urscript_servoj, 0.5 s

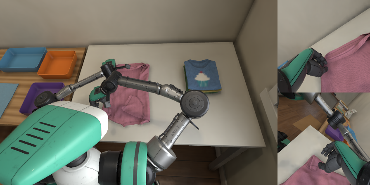R joints -39 136 76 121 125 -51 -21, 420 10 873, 0 0 -100, 1 100 0, 30, tips 15 25 125, 21 69 125, 4 69 125, -12 69 122, -28 71 109. L joints 101 13 -76 81 31 -89 76, 702 -5 806, 19 5 -98, -95 -24 -20, 6, tips 15 -37 124, 21 -57 126, 4 -57 126, -13 -58 122, -27 -60 109. Torso joints 82. Base. Camera 8 -277 1642, 54 11 -84, 7 -99 -9
servoj([-0.6722, 2.3793, 1.3331, 2.1092, 2.1774, -0.8839, -0.3583]) # right
rq_move(177) # right
set_thumb([0.015, 0.025, 0.125]) # right
set_index([0.021, 0.069, 0.125]) # right
set_middle([0.004, 0.069, 0.125]) # right
set_ring([-0.012, 0.069, 0.122]) # right
set_little([-0.028, 0.071, 0.109]) # right
servoj([1.7688, 0.2254, -1.3284, 1.4097, 0.5359, -1.5508, 1.3239]) # left
rq_move(240) # left
set_thumb([0.015, -0.037, 0.124]) # left
set_index([0.021, -0.057, 0.126]) # left
set_middle([0.004, -0.057, 0.126]) # left
set_ring([-0.013, -0.058, 0.122]) # left
set_little([-0.027, -0.060, 0.109]) # left
set_torso([0.082])
set_base([0.000, 0.000, 0.0000])

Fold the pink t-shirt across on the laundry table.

rq_move(176) # right
set_thumb([0.015, 0.024, 0.125]) # right
set_index([0.021, 0.070, 0.126]) # right
set_little([-0.028, 0.071, 0.110]) # right
servoj([1.7638, 0.2250, -1.3307, 1.4068, 0.5317, -1.5453, 1.3256]) # left
rq_move(239) # left
set_thumb([0.015, -0.036, 0.124]) # left
set_middle([0.004, -0.058, 0.126]) # left
set_ring([-0.013, -0.057, 0.122]) # left
